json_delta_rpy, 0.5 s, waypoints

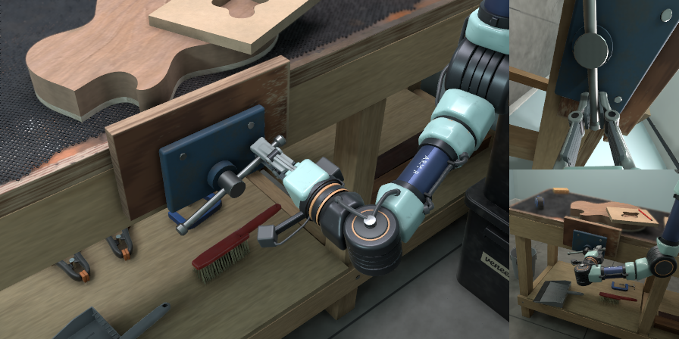R 320 -11 827, 49 -87 -2, 35 18 92, 10. Base. Camera 415 701 1414, -8 -75 -65, -99 12 -1

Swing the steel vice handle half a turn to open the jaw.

{"arm": {"position": {"x": 31.1, "y": 16.0, "z": 35.1}, "rotation": {"roll": -23.9, "pitch": 34.8, "yaw": -6.8}, "grip": 0.01}, "base": {"forward": 0.0, "left": -0.1, "turn_left": 0.0}}
